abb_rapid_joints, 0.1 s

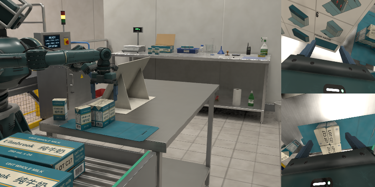R joints 94 15 -93 60 -85 91 -31, 578 -87 125, 0 0 -100, 97 -24 0, 107. L joints 60 48 -53 127 48 -91 -126, 488 169 158, 63 -11 -77, -17 -99 0, 78. Torso joints 430. Base. Camera 945 -1456 471, -13 96 -23, 99 14 0
T_ROB_R: MoveAbsJ [94.4,14.5,-92.7,60.2,-85.5,90.8,-30.6], vmax, fine, tool0;
T_ROB_R: g_MoveTo 107.4;
T_ROB_L: MoveAbsJ [60.0,47.7,-52.9,126.8,47.5,-90.7,-126.2], vmax, fine, tool0;
T_ROB_L: g_MoveTo 77.9;
Set_torso [429.9];
Set_base [0.0,0.0,0.0];

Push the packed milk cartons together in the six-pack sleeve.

T_ROB_R: MoveAbsJ [92.3,14.7,-93.5,60.5,-86.7,88.6,-30.0], vmax, fine, tool0;
T_ROB_L: MoveAbsJ [60.0,47.7,-52.9,126.8,47.6,-90.6,-126.1], vmax, fine, tool0;
